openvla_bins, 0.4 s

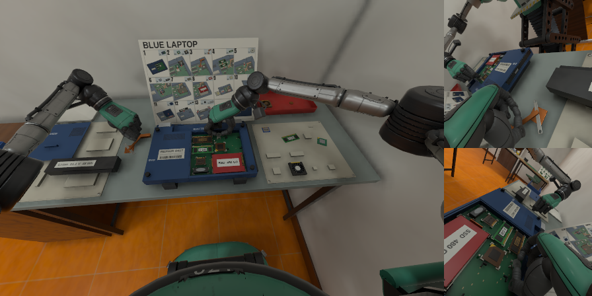R -13 -47 569, -9 63 77, -99 2 -13, 6, tips 17 32 106, 18 61 108, 7 45 63, -10 42 56, -22 42 51. L -329 -31 578, 7 62 78, -90 -30 32, 0, tips 18 -39 106, 19 -51 108, 7 -44 68, -10 -41 60, -22 -41 55. Base. Head -6 46. Camera 452, 1 -60 -80

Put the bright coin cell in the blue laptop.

128 135 140 128 128 128 0 128 128 128 128 128 128 128 128 128 128 128 128 128 128 128 128 128 128 128 128 128 0 128 128 128 128 128 128 128 128 128 128 128 128 128 128 128 128 128 128 128 128
